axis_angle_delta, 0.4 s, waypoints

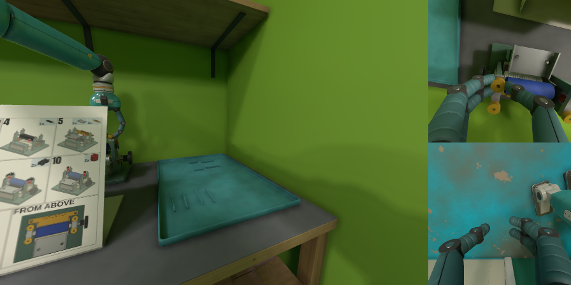R -83 -336 347, 0 0 -100, 34 94 0, 33, tips 0 -26 146, 12 24 147, -12 24 147. L 261 720 975, 0 1 -100, -97 25 0, 14, tips 0 16 144, 12 -16 146, -12 -15 146. Base. Head 46 11. Camera 170 67 1045, 68 71 -19, 72 -70 0

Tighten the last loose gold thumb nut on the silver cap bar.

right position: 0.0 0.0 0.0; gripper: 3.3; thumb: 0.0 0.0 0.0; index: 0.0 0.0 0.0; middle: 0.0 0.0 0.0
left position: 0.1 0.1 -0.1; rotation: 0.00 0.01 -1.00 53.4; gripper: 0.0; thumb: 0.0 -2.6 -1.4; index: 0.0 2.2 -1.0; middle: 0.0 2.1 -0.9
base: 0.0 0.0 0.0
head: 0.0 -0.1
